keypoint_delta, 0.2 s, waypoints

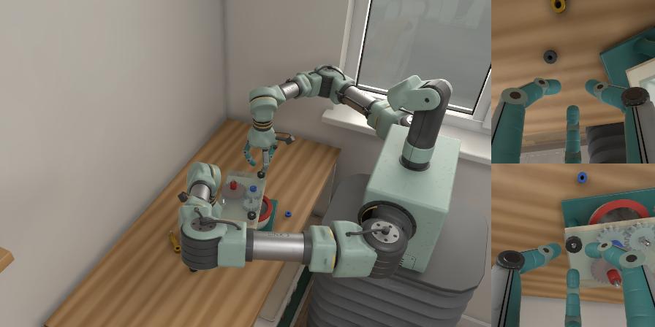R 52 966 1147, 0 100 0, -73 0 -68, 36, tips 0 -26 146, 22 13 146, -23 13 147. L -111 1040 895, -1 100 0, 13 0 99, 36, tips 0 26 147, 22 -13 147, -22 -13 146. Base. Camera 2039, 0 64 77, 100 0 0

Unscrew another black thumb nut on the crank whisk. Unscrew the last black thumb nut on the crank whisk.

R500500500503500503497500497t500500500i500500500m500500500 L522481512538500488468501512t500499500i500501500m500501500 B500500500
